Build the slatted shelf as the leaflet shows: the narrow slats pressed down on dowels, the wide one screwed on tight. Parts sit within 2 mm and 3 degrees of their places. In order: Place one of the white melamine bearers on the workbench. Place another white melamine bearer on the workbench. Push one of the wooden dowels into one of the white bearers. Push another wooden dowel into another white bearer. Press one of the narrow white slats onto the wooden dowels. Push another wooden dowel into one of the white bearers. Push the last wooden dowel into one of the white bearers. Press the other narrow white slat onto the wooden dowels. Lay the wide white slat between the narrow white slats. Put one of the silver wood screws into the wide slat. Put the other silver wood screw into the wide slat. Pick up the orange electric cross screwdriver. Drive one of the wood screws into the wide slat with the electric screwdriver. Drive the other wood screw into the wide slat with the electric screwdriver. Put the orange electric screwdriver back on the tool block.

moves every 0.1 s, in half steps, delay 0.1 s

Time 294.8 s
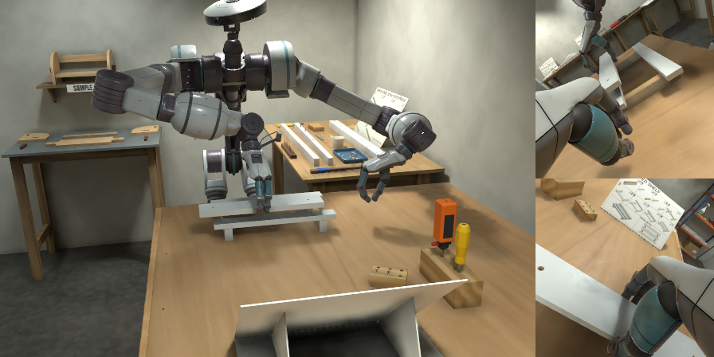C518 R491646640499600500515500401066t521512653i530598655m506599655e378555649 L582650654485599498598515516008t521456653i529427655m506428655e621612765

R527500589501500503500
R523516576
R518530552501500503500e547526493
R510542528i499494499
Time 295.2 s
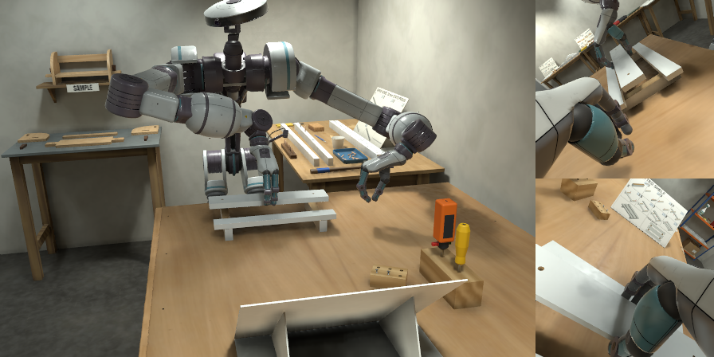C518 R497648657497600500515500401066t521512654i530598655m506599655e389558646 L582649654485599498598515516008t521456653i529427655m506428655e622613765

R505542512t501510499
R500534504e507520499 L499504502
R500516500
Rt500508500
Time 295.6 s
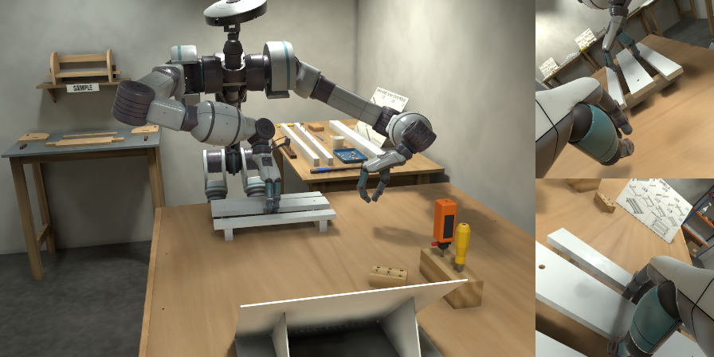C518 R498656659497600500515500401066t521513653i529598655m506599655e394564645 L582649654485599498598515516008t521456653i529427655m506428655e622612765

Rt500507500i500495500
Rt500506500
hold
R500500500t500508500i500495499
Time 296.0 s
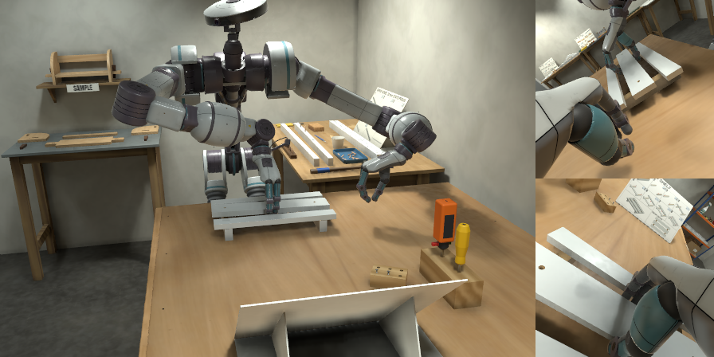C518 R498656659497600500515500401066t521512653i529598655m506599654e394564645 L582649654485599498598515516008t521456653i529427655m506428655e622612765

R502502501499500497500
R502504501498500495500
R500504500t500510500
R500504500t500511500i500494500
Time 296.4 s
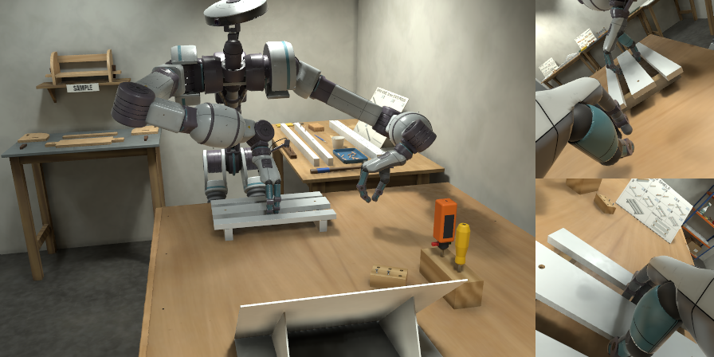C518 R498657659499600499515500401066t521512654i529598655m506599654e393565646 L582649654485599498598515516008t521456653i529427655m506428655e622612765

Rt500511499
Rt500511499
Ri500493499m500496500
Rt500509499
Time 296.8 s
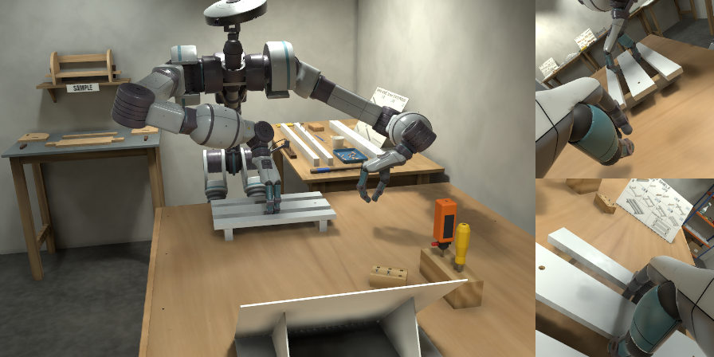C518 R498658659499600499515499401066t521513653i530599655m506599655e393566646 L582649654485599498598515516008t521456653i529427655m506428655e622612765

Rt500507499i500494499m500497499
R497498501500498500500t500506500i500495500
R497500501t500506500i500496500
R499502502t500505500m500498500
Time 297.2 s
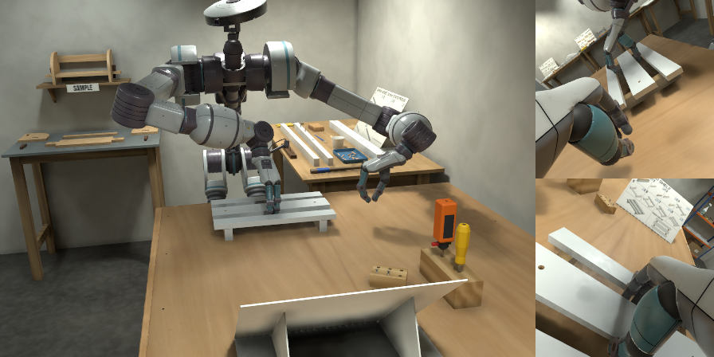C518 R498658659499600499515499401066t521512653i530598655m506599654e393566646 L582649654485599498598515516008t521456653i529427655m506428655e622612765

Rt500507500
R499500502t500508500
hold
Rt500507500
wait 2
R501498498502502501500
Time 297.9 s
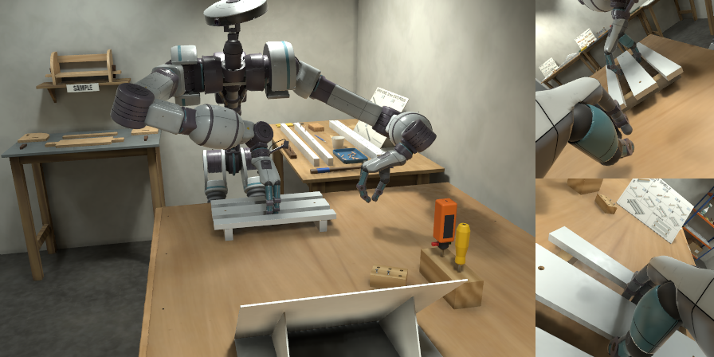C518 R498658659499600499516499401066t521512653i530598655m506599655e393566646 L582649654485599498598515516008t521456653i529427655m506428655e622612765

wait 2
Rt500508500m500497500
hold
Ri500495499
hold
R503498499
R503498499500502500500
